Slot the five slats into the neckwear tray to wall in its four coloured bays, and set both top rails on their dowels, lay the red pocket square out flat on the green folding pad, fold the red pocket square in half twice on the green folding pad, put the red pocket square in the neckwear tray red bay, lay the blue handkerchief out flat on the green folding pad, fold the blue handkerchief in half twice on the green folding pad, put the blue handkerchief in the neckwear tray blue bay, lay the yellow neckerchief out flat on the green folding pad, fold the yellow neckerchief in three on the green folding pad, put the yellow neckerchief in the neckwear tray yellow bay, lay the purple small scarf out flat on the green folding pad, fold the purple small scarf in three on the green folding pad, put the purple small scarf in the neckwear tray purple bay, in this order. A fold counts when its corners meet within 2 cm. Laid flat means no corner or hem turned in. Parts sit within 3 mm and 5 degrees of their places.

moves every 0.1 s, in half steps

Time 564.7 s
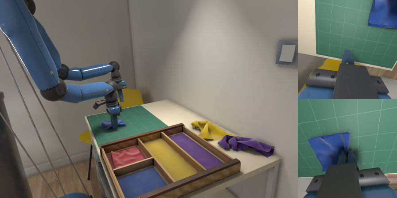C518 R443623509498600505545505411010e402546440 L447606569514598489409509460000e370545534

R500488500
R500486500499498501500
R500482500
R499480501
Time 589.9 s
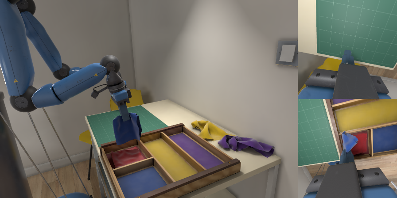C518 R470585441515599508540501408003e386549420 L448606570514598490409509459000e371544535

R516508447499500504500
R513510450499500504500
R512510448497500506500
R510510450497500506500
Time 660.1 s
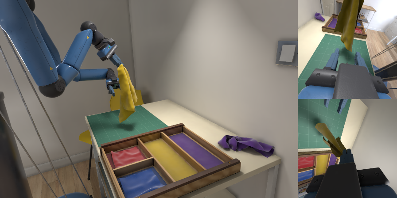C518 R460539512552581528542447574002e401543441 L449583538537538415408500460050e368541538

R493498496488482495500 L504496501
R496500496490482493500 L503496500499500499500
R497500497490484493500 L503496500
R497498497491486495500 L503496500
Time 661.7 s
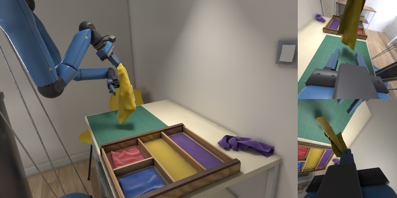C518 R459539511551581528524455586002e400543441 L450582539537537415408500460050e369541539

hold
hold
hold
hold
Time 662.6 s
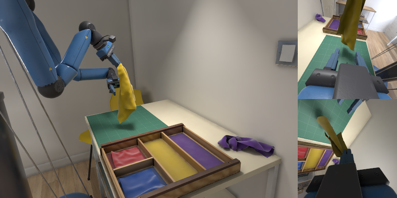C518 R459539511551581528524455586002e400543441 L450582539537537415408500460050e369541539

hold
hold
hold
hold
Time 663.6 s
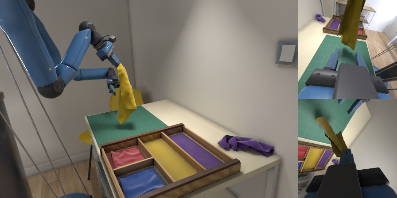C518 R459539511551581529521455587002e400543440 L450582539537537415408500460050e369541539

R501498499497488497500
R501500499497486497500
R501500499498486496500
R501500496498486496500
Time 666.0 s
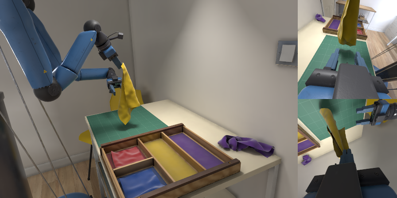C518 R460539508537580547459468586002e400544434 L450582539537537415408500460050e369541539

R501500499497486497500
R501500499497488497500
R500500497497490497500
R500500497499492499500
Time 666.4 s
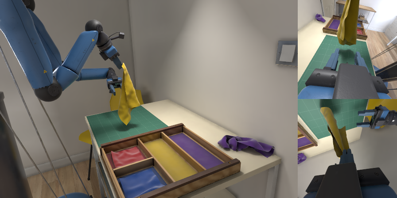C518 R460540508534581548451471582002e401544434 L450582539537537415408500460050e369541539

R499500499499494499500
R500500500
hold
hold
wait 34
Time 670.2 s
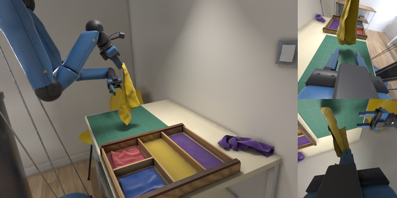C518 R460540508533581549448472581002e401544434 L450582539537537415408500460050e369541539

L503500497499498499490
L504498496497494500500
L505496491497492500500
L507494490497490497500
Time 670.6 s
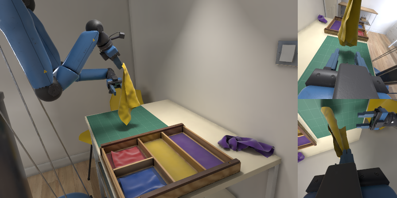C518 R460540508533581549448472581002e401544434 L451582537541535416410500456044e368541538

L508494488496490496500
L509494487494488497500
L511494488496488499500
L511494488497488497500
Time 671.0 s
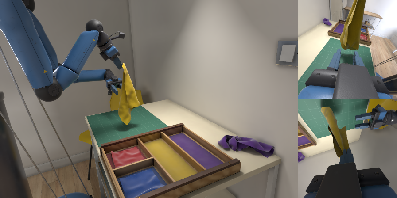C518 R460540508533581549448472581002e401544434 L453580535549532419414500448040e364543534

L509494487496488496500
L509494490494488497500
L508496491496490499500
L508496491497490497500
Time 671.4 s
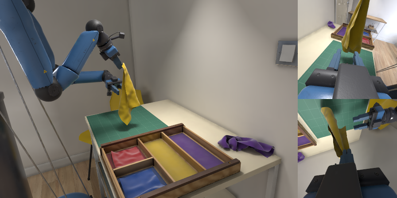C518 R460540508533581549448472581002e401544434 L455579533556528422419500441040e361544531

L505496494499492499500
L503498494499496499500
L503498497499498499500
hold
hold
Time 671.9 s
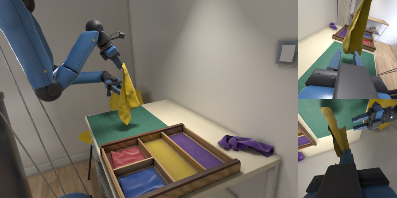C518 R460540508533581549448472581002e401544434 L456579532559527424421500439040e359544530

hold
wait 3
L501500496500498500492
L504500493501494501500
L507500490501490501500
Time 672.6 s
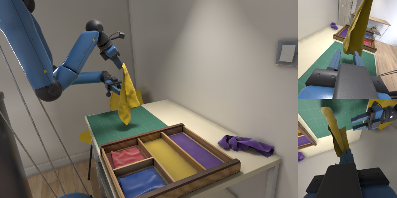C518 R460540508533581549448472581002e401544434 L457579531561528426423500436040e358545529

L508500488501488501500
L509500484501486501500
L510500483501486501500
L509500484501486501500
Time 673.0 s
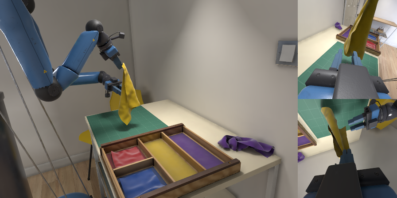C518 R460540508533581549448472581002e401544434 L459579527568530433430499429032e354545525

L509500484501484501500
L511502485501486501500
L511502485503488500500
L513502485
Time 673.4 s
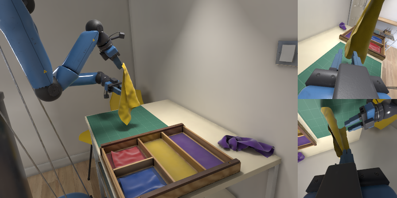C518 R460540508533581549448472581002e401544434 L461580524574531440437500422032e350546522

L515506484500496500500
L518508486
L518506486
L516506488
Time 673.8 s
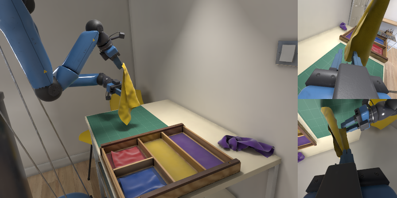C518 R460540508533581549448472581002e401544434 L465581521574531441438500422032e351546522

L515506489
L511504491
L505502494
L503500497
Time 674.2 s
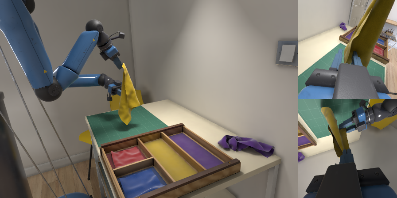C518 R460540508533581549448472581002e401544434 L467582519574531441438500422032e352546523

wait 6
L500500500500500500492
hold
hold
hold
hold
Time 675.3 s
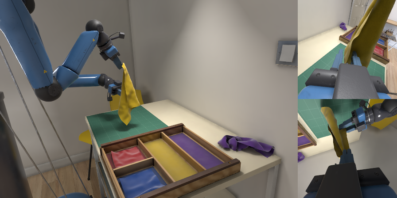C518 R460540508533581549448472581002e401544434 L468582519574531441438500422024e353546523

hold
L500500500500500500492
hold
hold
hold
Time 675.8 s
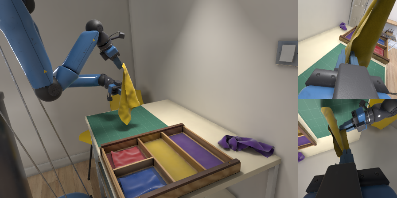C518 R460540508533581549448472581002e401544434 L468582519574531441438500422016e353546523

L499498501500500500493
hold
L499500499
hold
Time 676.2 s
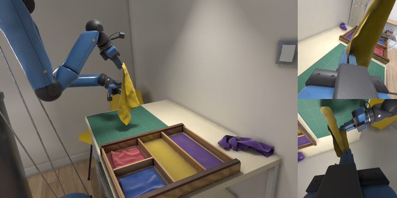C518 R460540508533581549448472581002e401544434 L467582519574531441438500422008e352546523

hold
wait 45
L500500500500500500495
hold
hold
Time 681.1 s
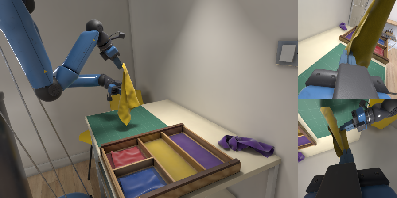C518 R460540508533581549448472581002e401544434 L467582519574531441438500422006e352546523

hold
hold
hold
hold
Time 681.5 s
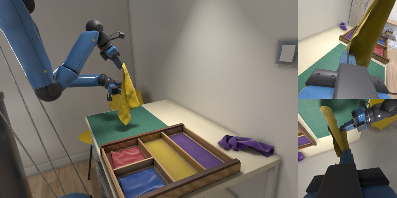C518 R460540508533581549448472581002e401544434 L467582519574531441438500422006e352546523

hold
hold
hold
hold
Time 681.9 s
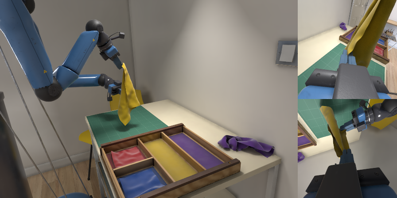C518 R460540508533581549448472581002e401544434 L467582519574531441438500422006e352546523

hold
hold
hold
hold
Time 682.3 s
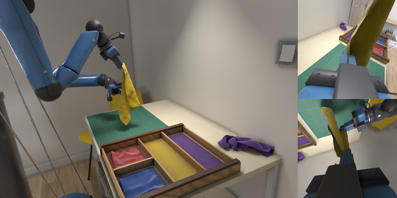C518 R460540508533581549448472581002e401544434 L467582519574531441438500422006e352546523

hold
hold
hold
hold
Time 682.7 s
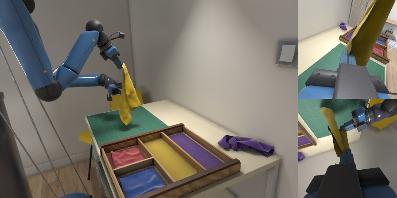C518 R460540508533581549448472581002e401544434 L467582519574531441438500422006e352546523

hold
hold
hold
hold
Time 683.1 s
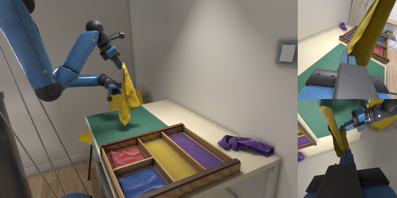C518 R460540508533581549448472581002e401544434 L467582519574531441438500422006e352546523

hold
hold
hold
hold
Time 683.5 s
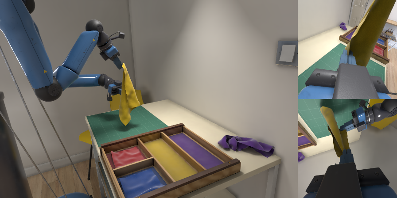C518 R460540508533581549448472581002e401544434 L467582519574531441438500422006e352546523

hold
hold
hold
hold
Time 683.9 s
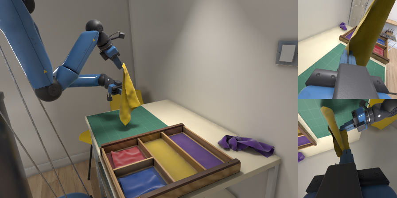C518 R460540508533581549448472581002e401544434 L467582519574531441438500422006e352546523

hold
hold
hold
hold
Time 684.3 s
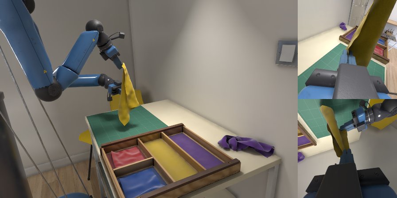C518 R460540508533581549448472581002e401544434 L467582519574531441438500422006e352546523

hold
hold
hold
hold
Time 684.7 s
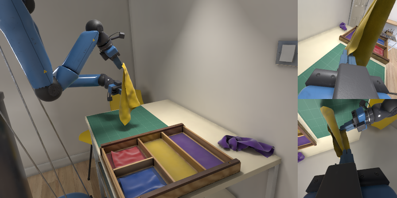C518 R460540508533581549448472581002e401544434 L467582519574531441438500422006e352546523

hold
hold
hold
hold
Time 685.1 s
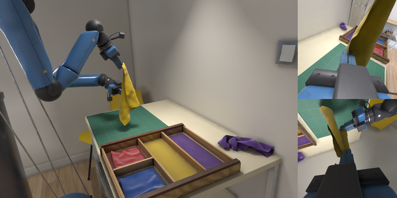C518 R460540508533581549448472581002e401544434 L467582519574531441438500422006e353546523

hold
hold
hold
hold
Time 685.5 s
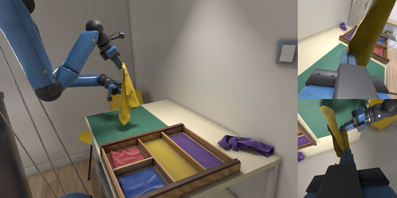C518 R460540508533581549448472581002e401544434 L467582519574531441438500422006e352546523

hold
hold
hold
hold
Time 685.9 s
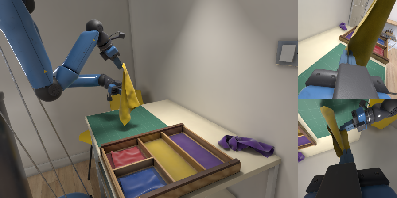C518 R460540508533581549448472581002e401544434 L467582519574531441438500422006e352546523

hold
hold
hold
hold
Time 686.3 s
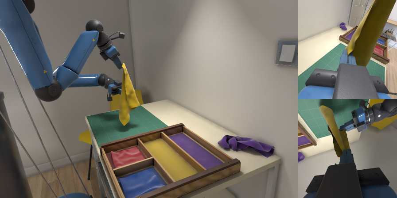C518 R460540508533581549448472581002e401544434 L467582519574531441438500422006e352546523

hold
hold
hold
hold
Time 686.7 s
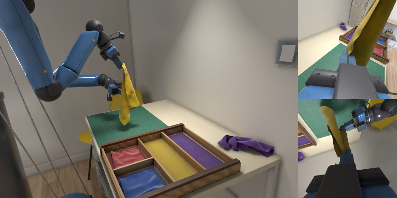C518 R460540508533581549448472581002e401544434 L467582519574531441438500422006e352546523

hold
hold
hold
hold
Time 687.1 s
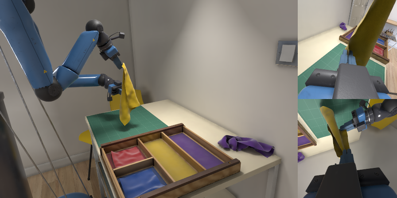C518 R460540508533581549448472581002e401544434 L467582519574531441438500422006e352546523

hold
hold
hold
R503498500 L502498504504500501500
